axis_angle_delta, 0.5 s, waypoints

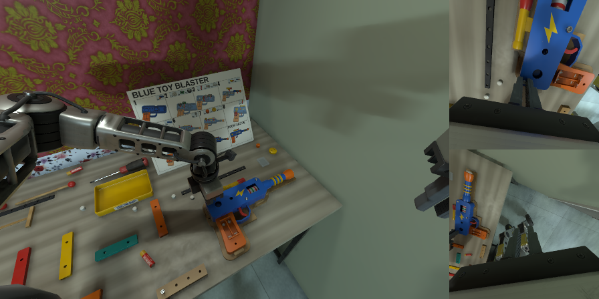R 322 -269 287, 0 0 -100, -26 -97 0, 15. L 385 123 56, 0 0 -100, -77 -63 0, 8. Base. Head 12 45. Camera 119 17 546, 69 15 -71, 21 -98 0

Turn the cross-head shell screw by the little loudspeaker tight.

right position: 0.0 0.0 0.0; rotation: -0.25 0.07 0.97 0.8
left position: 0.0 -0.1 0.0; rotation: 0.04 -0.32 0.95 0.2; gripper: 2.3
base: 0.0 0.0 0.0
